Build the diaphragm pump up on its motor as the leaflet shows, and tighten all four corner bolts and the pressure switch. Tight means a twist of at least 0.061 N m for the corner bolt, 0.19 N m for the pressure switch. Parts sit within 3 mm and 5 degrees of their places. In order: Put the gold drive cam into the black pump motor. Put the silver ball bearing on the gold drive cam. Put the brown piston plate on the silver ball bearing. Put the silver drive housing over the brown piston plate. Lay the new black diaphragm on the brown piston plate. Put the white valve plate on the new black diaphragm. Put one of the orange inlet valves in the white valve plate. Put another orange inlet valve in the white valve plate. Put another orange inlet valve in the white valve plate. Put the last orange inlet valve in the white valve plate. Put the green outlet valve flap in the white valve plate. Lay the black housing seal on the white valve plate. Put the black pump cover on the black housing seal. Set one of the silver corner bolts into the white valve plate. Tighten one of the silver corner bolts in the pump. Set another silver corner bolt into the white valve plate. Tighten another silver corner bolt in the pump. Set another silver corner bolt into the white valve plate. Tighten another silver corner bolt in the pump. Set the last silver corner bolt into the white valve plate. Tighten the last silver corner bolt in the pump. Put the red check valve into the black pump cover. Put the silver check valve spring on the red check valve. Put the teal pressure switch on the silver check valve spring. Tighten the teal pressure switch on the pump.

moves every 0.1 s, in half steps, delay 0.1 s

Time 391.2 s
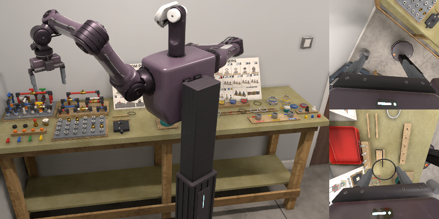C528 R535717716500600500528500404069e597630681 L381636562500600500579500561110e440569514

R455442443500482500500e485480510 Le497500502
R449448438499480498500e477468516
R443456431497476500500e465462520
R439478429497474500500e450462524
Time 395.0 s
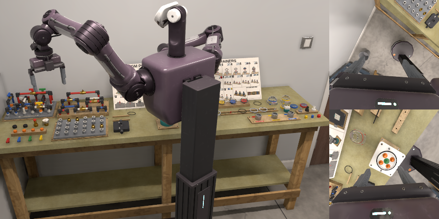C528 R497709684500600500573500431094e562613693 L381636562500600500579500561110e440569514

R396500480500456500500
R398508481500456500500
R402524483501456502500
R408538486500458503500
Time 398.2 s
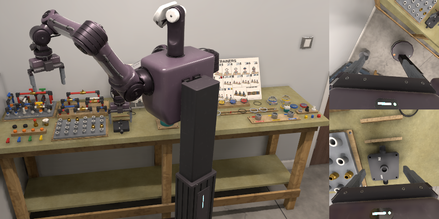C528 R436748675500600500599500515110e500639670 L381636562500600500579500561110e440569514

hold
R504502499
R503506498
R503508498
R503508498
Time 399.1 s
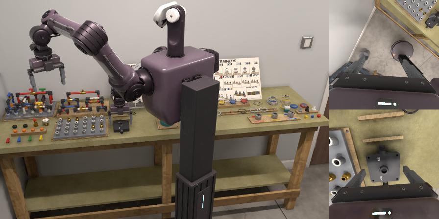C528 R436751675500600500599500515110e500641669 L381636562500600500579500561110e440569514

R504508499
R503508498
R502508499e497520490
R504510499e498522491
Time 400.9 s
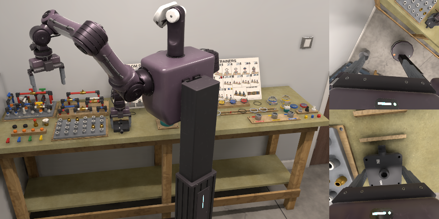C528 R436754675500600500599500515095e500644669 L381636562500600500579500561110e440569514

R508414494500494500500
R514408492500486500500
R520414487500472500500
R525430483500460500500
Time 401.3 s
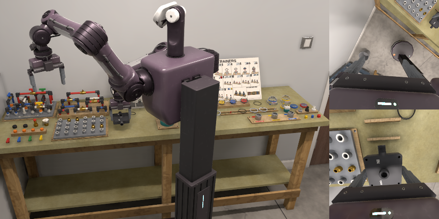C528 R437736673500600501597500523095e505631676 L381636562500600500579500561110e440569514

R528444481500450500500
R528454478499444498500
R528458478499440498500
R531458478500440500500e517450505
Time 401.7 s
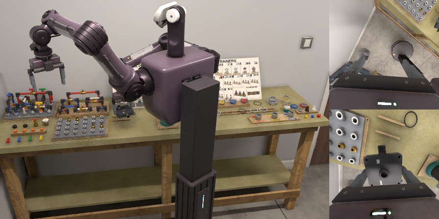C528 R443724669500600501580499559095e509620679 L381636562500600500579500561110e440569514

R531458478500442500500
R531458478499442498500
R531460478499442498500
R531460478500442500500
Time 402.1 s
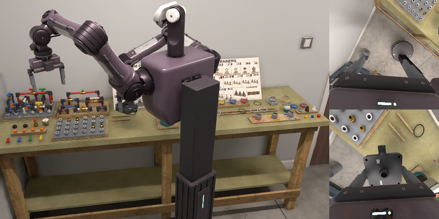C528 R449715664500600500546499589095e514610680 L381636562500600500579500561110e440569514

R531460478500442500500
R530460476498442501500
R530458476497444500500
R527462479499450498500e515460490
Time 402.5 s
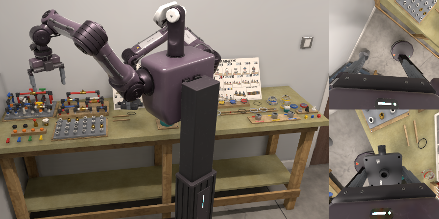C528 R455707659500600500502500600095e519601680 L381636562500600500579500561110e440569514

R523470484500462500500
R515482490500476500500
R506492495500490500500
hold
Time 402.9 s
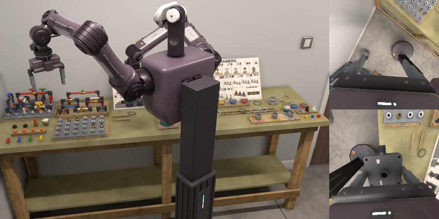C528 R459702656500600500477500597095e521596678 L381636561500600500579500561110e440569514

hold
hold
B500496497
B499485487
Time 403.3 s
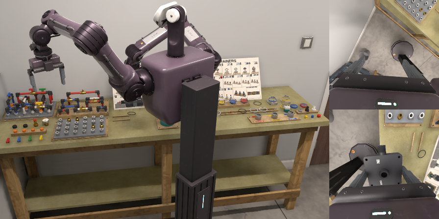C528 R458702656500600500477500597095e522596679 L381636562500600500579500561110e440569515

B498471473
B496458461
B495449453
B495445450
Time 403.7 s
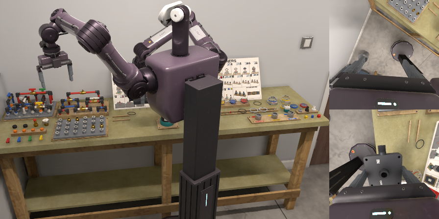C528 R478702668500600500486500599095e549596687 L392636582501600500584499554110e450569532

B496447453
B496456460
B497468470
B498483484
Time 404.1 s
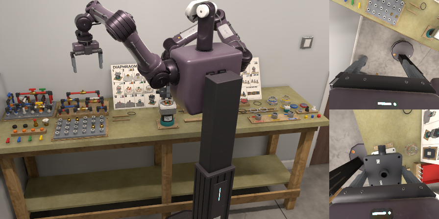C528 R513702686499600500500500600095e579596693 L416635612499600499591501542110e462569552

hold
hold
hold
hold
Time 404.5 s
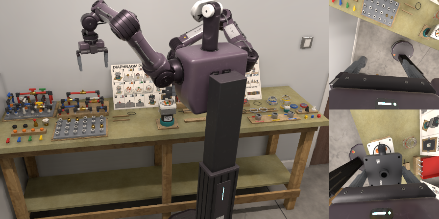C528 R514702686500600500501500600095e580596693 L416636613500600500591500541110e462569553

hold
hold
hold
hold
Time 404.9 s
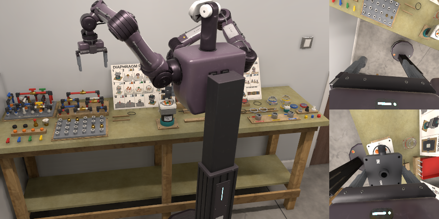C528 R515702687500600500501500600095e581596693 L417635614500600500591500540110e463569553

hold
hold
R504512499500494500500
R507528499500488500500
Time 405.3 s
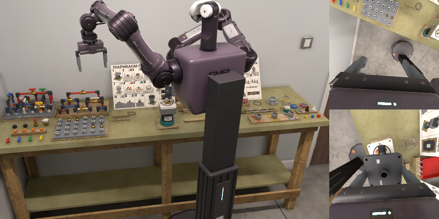C528 R514702686500600500501500600095e580597693 L416636614500600500591500540110e463569553

R506540501500486500500
R502544503500484500500
R500536500501484502500
R503526498501488502500
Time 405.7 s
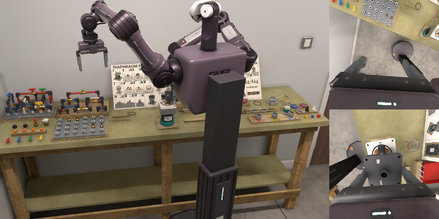C528 R515711687501600500489500599095e577601694 L417636614500600500591500540110e463569553

R503512498
hold
R504498499
hold
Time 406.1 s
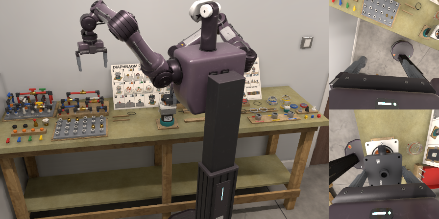C528 R515714686500600500485500599095e577602694 L417636614500600500591500540110e463569553

R499498498
R486498496
R474498493
R467498493
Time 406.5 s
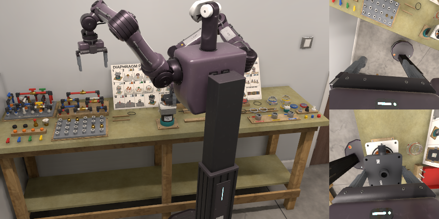C528 R512714686500600500485500599095e574603694 L417636614500600500591500540110e463569553

R467498493500498500500
R479500493
R493502495
hold
